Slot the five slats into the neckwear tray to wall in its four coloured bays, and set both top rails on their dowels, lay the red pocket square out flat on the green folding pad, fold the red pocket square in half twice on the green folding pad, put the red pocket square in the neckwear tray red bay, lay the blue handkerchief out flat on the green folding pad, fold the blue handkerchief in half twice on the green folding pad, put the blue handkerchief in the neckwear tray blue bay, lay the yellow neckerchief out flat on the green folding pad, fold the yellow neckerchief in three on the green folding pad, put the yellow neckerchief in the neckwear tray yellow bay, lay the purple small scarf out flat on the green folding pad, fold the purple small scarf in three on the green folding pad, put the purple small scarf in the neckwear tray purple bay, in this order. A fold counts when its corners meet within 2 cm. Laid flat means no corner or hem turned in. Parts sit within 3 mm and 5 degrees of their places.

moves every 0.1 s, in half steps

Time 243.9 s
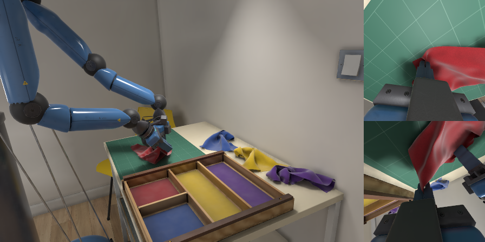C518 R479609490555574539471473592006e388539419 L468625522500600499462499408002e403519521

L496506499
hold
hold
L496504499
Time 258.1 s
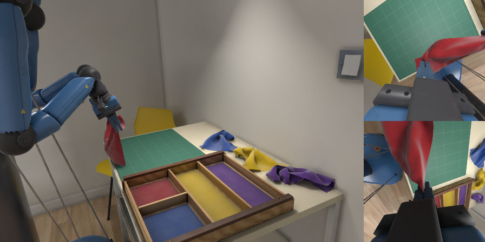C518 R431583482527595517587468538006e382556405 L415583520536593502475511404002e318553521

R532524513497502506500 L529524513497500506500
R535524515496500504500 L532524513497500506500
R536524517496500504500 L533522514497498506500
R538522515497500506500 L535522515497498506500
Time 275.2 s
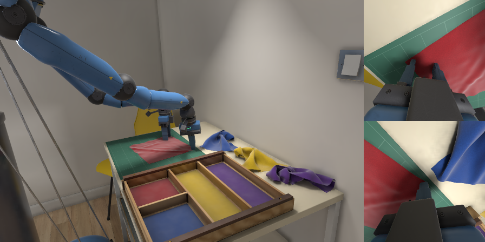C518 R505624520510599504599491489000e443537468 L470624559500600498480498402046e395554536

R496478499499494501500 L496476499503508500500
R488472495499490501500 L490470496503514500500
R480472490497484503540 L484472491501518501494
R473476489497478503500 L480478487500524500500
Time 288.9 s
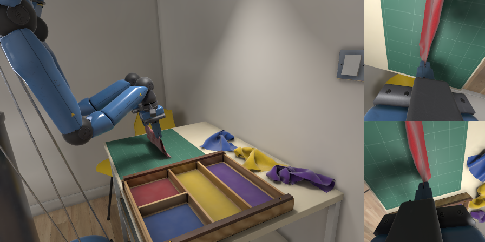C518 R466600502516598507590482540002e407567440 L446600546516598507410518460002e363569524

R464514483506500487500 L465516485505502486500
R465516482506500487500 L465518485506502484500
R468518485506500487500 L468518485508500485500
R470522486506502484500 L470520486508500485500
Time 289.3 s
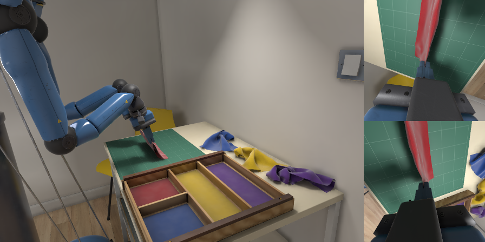C518 R458604499526596512588471538002e397570430 L438604543527595512413530462002e347570520

R471524487506500484500 L471522487506500484500
R471524487508500485500 L470524489506500484500
R470524486508500485500 L471524487506500484500
R468524487506500484500 L471524487506500484500
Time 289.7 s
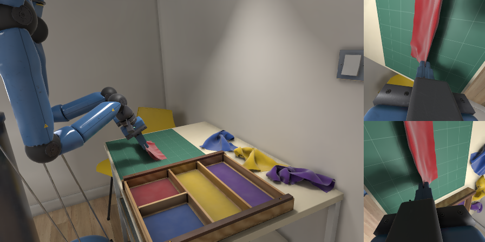C518 R453609496536592516584460536002e389570419 L432608540537592516416540463002e331569517

R468524487506500484500 L471526487506500484500
R471526487508500485500 L474526487506500484500
R474528487508500485500 L475526488508500485500
R475530488506500484500 L473528489508500485500
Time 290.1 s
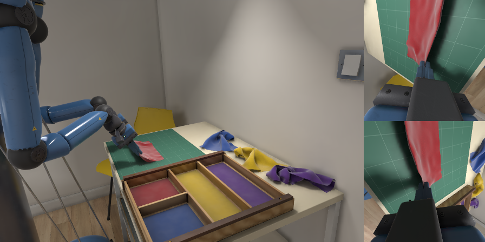C518 R445615493548585521578447533002e384569408 L426615537549585522422553466002e318566517

R475530488506500484500 L473528489505500486500
R477524490506498487500 L477526490504500487500
R481520491507498490500 L481522491505500488500
R485516492504500493500 L484516494505500491500
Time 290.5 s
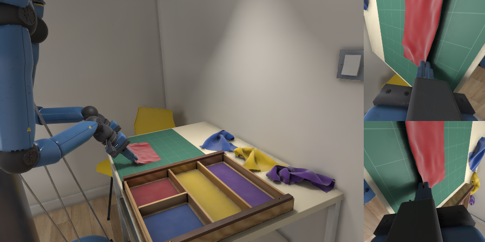C518 R441620491556579525573439532002e384567400 L421620535556579524428561468002e308562519

R488512495503500494500 L490510496503502494500
L496506499
L499502499
hold
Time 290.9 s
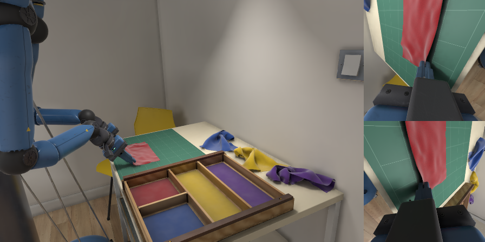C518 R439622490558577527570436531002e384567398 L419622534559577525430564470002e306561520

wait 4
R500500500500500500510 L500500500500500500514
L500500500500500500510
hold
hold
hold
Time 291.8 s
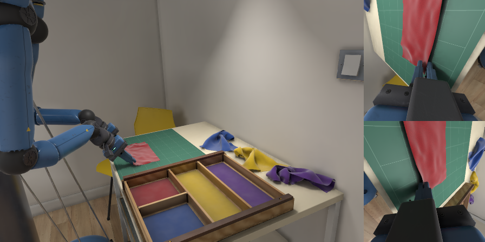C518 R439622490558577526571436531002e384567398 L419622534559577525430564470012e306561520

hold
hold
hold
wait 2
R494500497 L497498497
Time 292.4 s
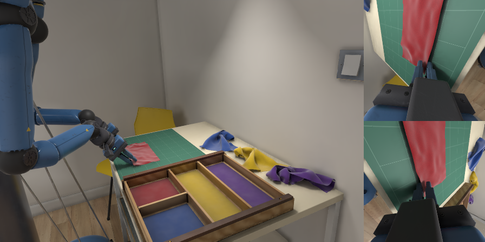C518 R439622490559577527570436530011e384567398 L419622534559577525430564470012e306561520

R488496495 L494496497500498500500
R485492492 L490494496
R484490491500502500500 L486492495
R483488492500504503500 L486490495
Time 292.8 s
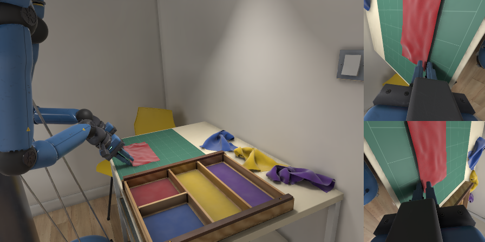C518 R436621489559577526571436530012e385567396 L417621534559577526430564469012e304560521

R486484495502508507500 L486488495499500501500
R491480498503512511500 L487484499496498504500
R499476499505518515500 L489478503495496509500
R500474500507522520500 L492470509492494512500
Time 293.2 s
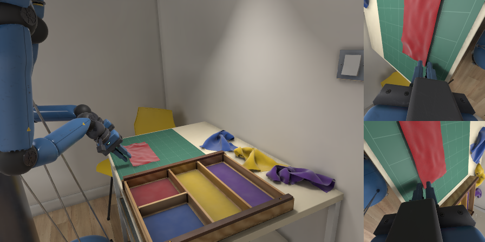C518 R434616488553582522580443519012e385567397 L414616533554580524428560466012e302559521

R501472501507522520500 L495466514489494515500
R501474501507522520500 L499464518488492516500
R502476504507524520500 L505466521487490515500
R503482508505524518500 L513470528488490513500
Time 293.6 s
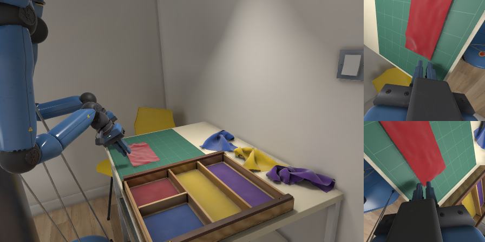C518 R434610489544588518589455501012e384568402 L414609538544588520424548456012e308562515

R505488515504526517500 L517474535489488512500
R504494520504526517500 L524478538489486512500
R504496522504526517532 L530484541489486512500
R505496521502528515500 L532486542489486512500
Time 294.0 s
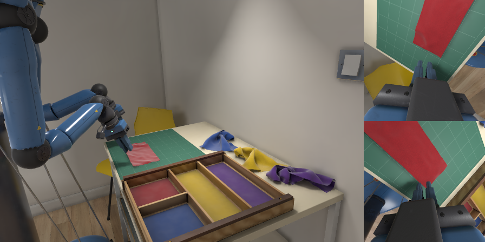C518 R435609493536592513593467482012e386570411 L420604546534593516425537444012e323567513

R505496521503528514500 L532484540491484510500
R504496522503526514500 L532484540492484512500
R503496524502526515500 L532484542489486512500
R504496522504528517500 L532482542491486510500
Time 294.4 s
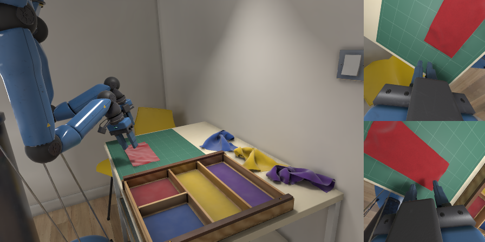C518 R436608498527596508590478462044e390570420 L427601556524596512430526434012e341570518

R504496522505528515500 L532484542491484510500
R501496523503526514500 L533486541491484510500
R503496524503526514500 L536486538492484509500
R505498524502528513500 L540486534493484507500
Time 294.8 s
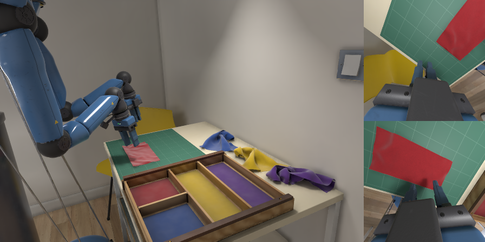C518 R437608503518598506582489443044e393570428 L435598564516598508437516424012e357569525

R504502522502528513500 L544488532495484506500
R505506524501528511500 L545488530497484503500
R507508525499528510500 L545490530497482503500
R507508525499530510500 L547490529496482502500
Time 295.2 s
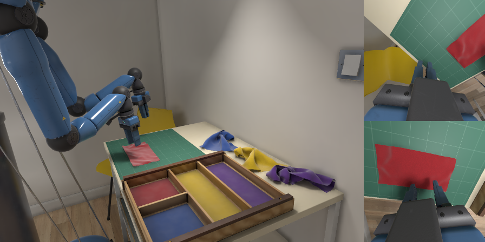C518 R438609509511599503568495427044e397569436 L445596571512599506447512416012e370566532

R505510524499530510500 L547490529496484502500
R505510524499530510500 L548492527497484503500
R504508525499528510500 L549492526497482503500
R504506522499524510500 L544490523496484502500
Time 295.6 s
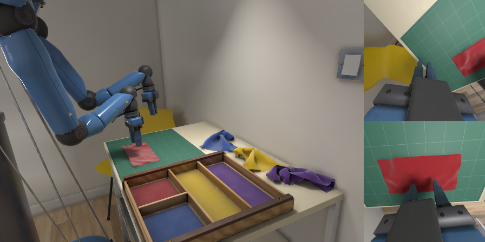C518 R439611514504600501552498415044e401567443 L454594576509599505457509410012e382561538

R505506518499520507500 L533492520497488500500
R503506514499516504500 L525494514499490501500
R502504510500512503500 L517494510499494501500
R500500506500506503500 L509496505500498500500
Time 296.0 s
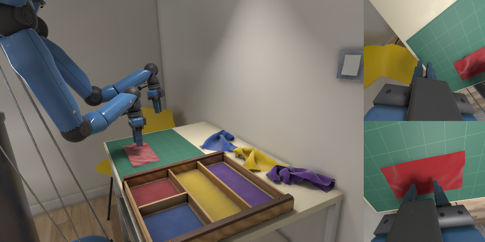C518 R440612517500600500540500408044e404566447 L461593580508600504464506407012e388557542

hold
hold
hold
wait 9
R501506499
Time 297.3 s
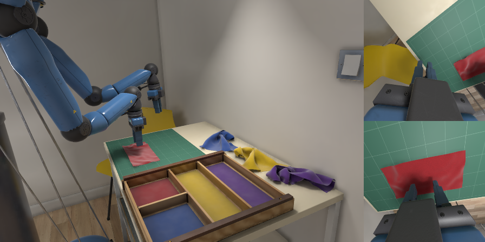C518 R440612517499600500540500408044e404565447 L461593580508600504464507407012e388557542

R501514499
R501522499
R503530500501500499500
R504532501
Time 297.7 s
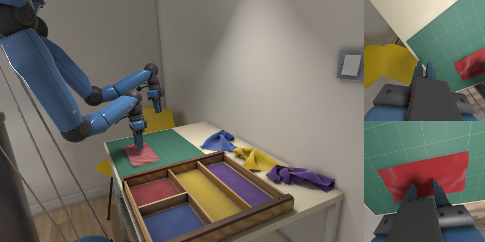C518 R441617517500600500540500408044e404566447 L461593580508600504464507407012e388557542

R503530500
R503522500
R500514500
R500506500
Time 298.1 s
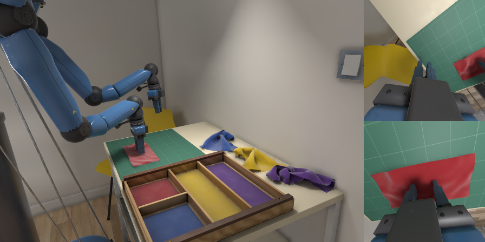C518 R441622517500600500540500408044e404566447 L461593580508600504464507407012e388557542

hold
hold
hold
R500502500
R500504500
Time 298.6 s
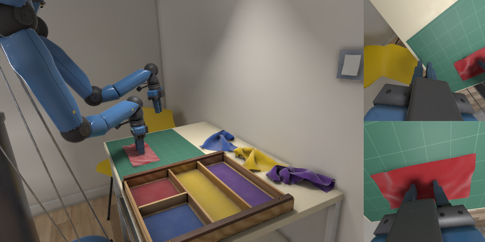C518 R441623517500600500540500408044e404566447 L461593580508600504464507407012e388557542

R500506500
R499506501
R499506501
R500506500
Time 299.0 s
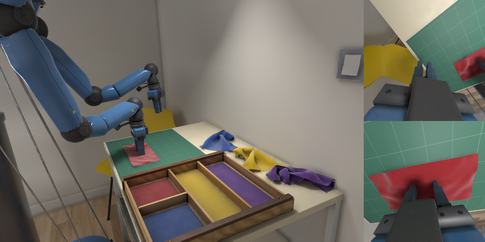C518 R441624517500600500540500408044e404566447 L461593580508600504464507407012e388557542

R501506499
R499506499
R499508499
hold
hold
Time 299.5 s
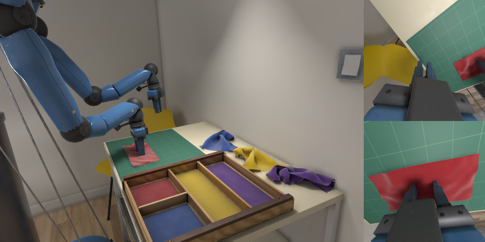C518 R441624517500600500540500408044e404565447 L460593580508600504464507407012e388557542

hold
R500506497500502500490
R500506497500502500490
R499506499500500500490
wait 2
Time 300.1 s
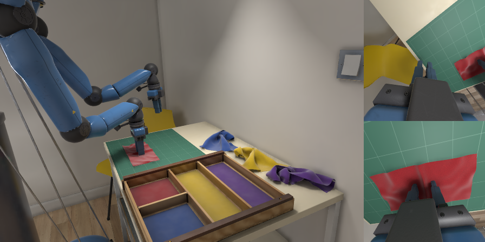C518 R441624517501600500540500408035e404566447 L460593580508600504464507407012e388557542

hold
R500508497500500500493
hold
hold
R500506500
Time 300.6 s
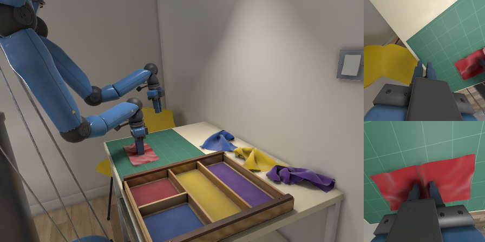C518 R441624517501600500540500408028e404566447 L460593580508600504464507407012e388557542

R500506500499500501490
R500506497499500501490
R500506497
hold
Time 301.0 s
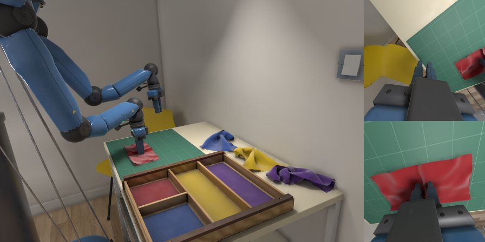C518 R441624518500600500540500408019e404566447 L460593580508600504464507407012e388557542

R500508497500500500492
hold
hold
R500506497
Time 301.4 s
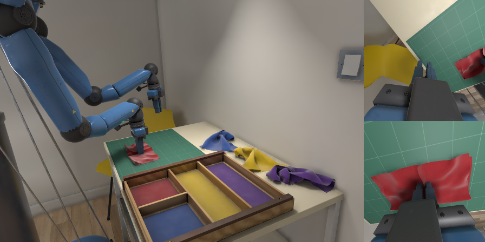C518 R441624518500600500540500408012e404566447 L460593580508600504464507407012e388557542

R500506497500500500494
R499506499500500500494
R499508499
hold
R499506499
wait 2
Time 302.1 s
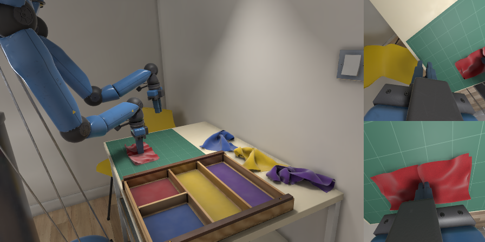C518 R441624517501600500540500408003e404566447 L460593580508600504464507407012e388557542

hold
R499508499
hold
R499506499
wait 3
R499508499
hold
R499506499
hold
hold
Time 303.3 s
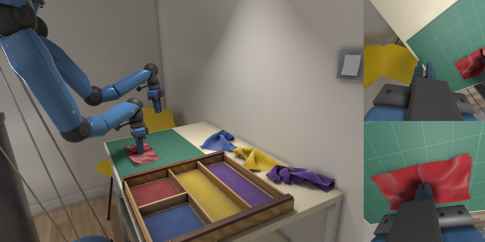C518 R441624517501600500540500408003e404566447 L460593580508600504464507407012e388557542

R499508499
hold
R499506499
hold
hold
R499508499
hold
R499506499
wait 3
R499508499
hold
R499506499
hold
hold
R499508499
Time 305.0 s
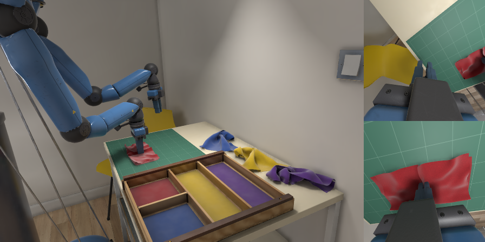C518 R441624517501600500540500408003e404566447 L460593580508600504464507407012e388557542

hold
R499506499
hold
hold
R499508499
hold
R499506499
hold
hold
R499508499
hold
R499506499
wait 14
R500498500
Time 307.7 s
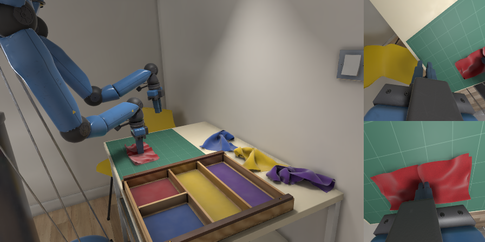C518 R441624517501600500540500408002e404566447 L460593580508600504464507407012e388557542

R499496499
R499490499500500500495
R497482500
R499476501
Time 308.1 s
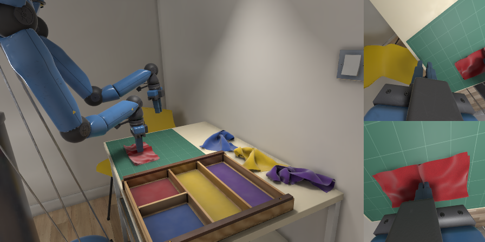C518 R441622517500600500540500408002e403566447 L461593580508600504464506407012e388557542

R500478500499500501500
R500484500
R500490500
R500494500
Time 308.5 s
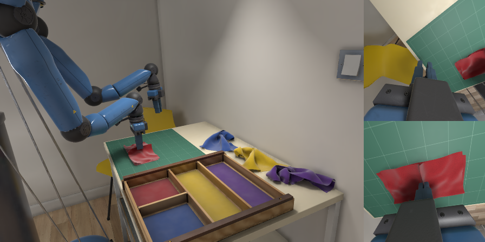C518 R441618517500600500540500408002e404565447 L461593580508600504464507407012e388557542

hold
hold
hold
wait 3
R500510500
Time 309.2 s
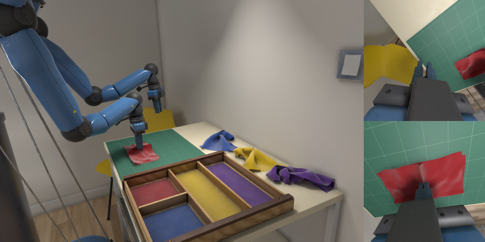C518 R441618517500600500540500408002e404565447 L461593580508600504464507407012e388557542

R500522500
R503524500
R503522500501500499500
hold
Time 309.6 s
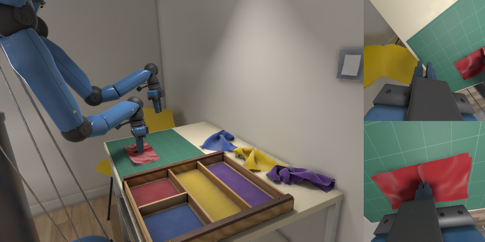C518 R442624517500600500540500408002e404565447 L461593580508600504464507407012e388557542

R500504500
hold
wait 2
R499502499
R499504499
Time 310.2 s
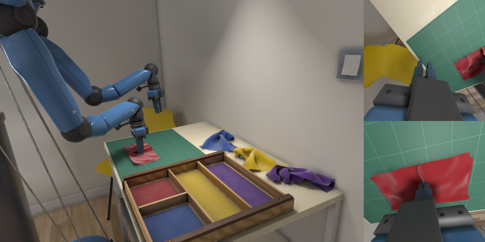C518 R442624517500600500540500408002e404566447 L461593580508600504464507407012e388557542

R500504500
R500504500
R500506500
R500506500500500500514
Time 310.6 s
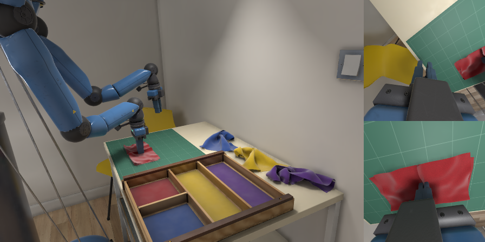C518 R442624517500600500540500408002e404565447 L460593580508600504464507407012e388557542

R500504500500500500507
hold
hold
hold
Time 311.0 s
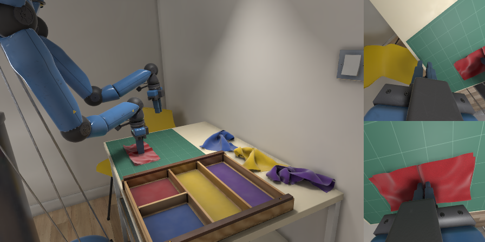C518 R442624518500600500540500408008e404565447 L460593580508600504464507407012e388557542

R499502499500500500507
hold
R499504499
hold
R499506499
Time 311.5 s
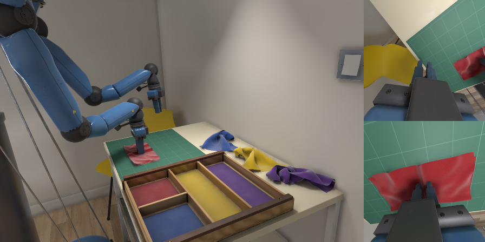C518 R442624518501600500540500408015e404565447 L460593580508600504464507407012e388557542

R499504499500500500507
hold
R500506497499500501507
hold
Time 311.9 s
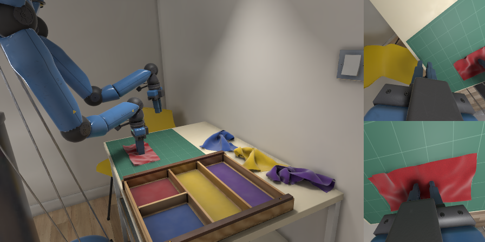C518 R442624518500600500540500408028e404565447 L460593580508600504464507407012e388557542

R500504497500500500507
hold
R500504500500500500508
hold
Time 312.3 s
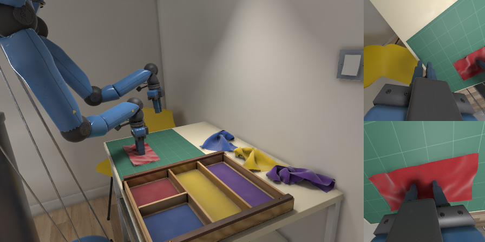C518 R442624518500600500540500408041e404565447 L460593580508600504464507407012e388557542

R500506497500500500507
hold
R500504497
hold
hold
R500506497
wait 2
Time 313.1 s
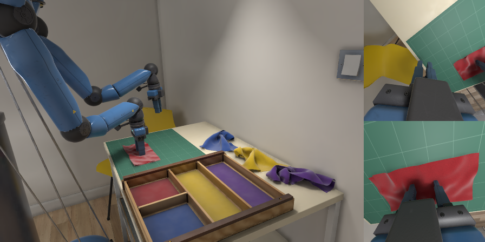C518 R441624518501600500540500408047e404565447 L460593580508600504464507407012e388557542

R499494499
R496490496499500501500
R488486492
R483482490
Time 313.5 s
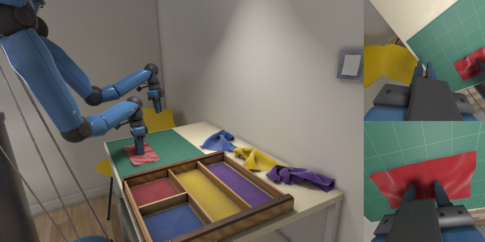C518 R440623517500600500540500408048e403566446 L461593580508600504464506407012e388557542

R474484487
R470490486
R467498486
R468502487
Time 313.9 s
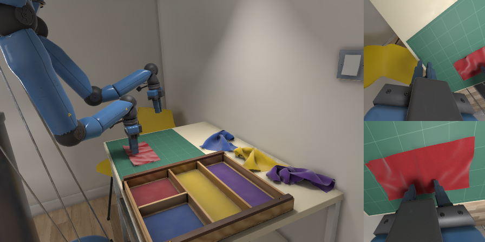C518 R435620514500600500540500408048e400567442 L460593580508600504464507407012e388557542

R475508488
R481510491
R488512495
R494512497
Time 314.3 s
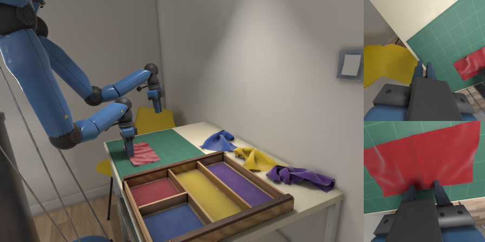C518 R430622512500600500540500408048e398568439 L461593580508600504464507407012e388557542

hold
R499502499
hold
R500500500
hold
R500502500
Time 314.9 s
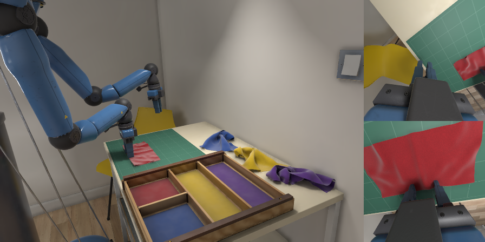C518 R429624512500600500540500408048e398568439 L461593580508600504464507407012e388557542

R500506500
R500508500
R500508500
R500508500
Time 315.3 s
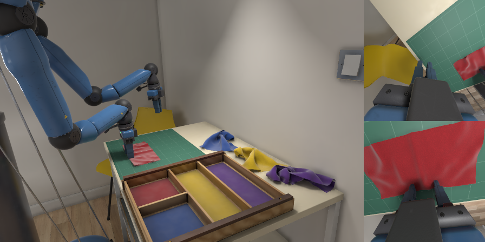C518 R429624512500600500540500408048e398568439 L460593580508600504464507407012e388557542

hold
hold
R500506500
hold
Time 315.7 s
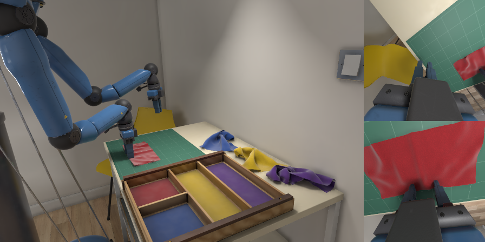C518 R429624512500600500540500408048e398568439 L460593580508600504464507407012e388557542

hold
R500506500500500500495
hold
L501500501
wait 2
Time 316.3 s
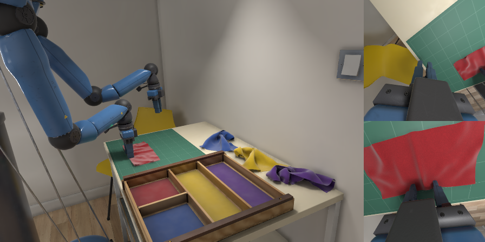C518 R429624512500600500540500408044e398568439 L460593580508600504464507407012e388557542

hold
R500506497499500501496
hold
R499508499500500500496
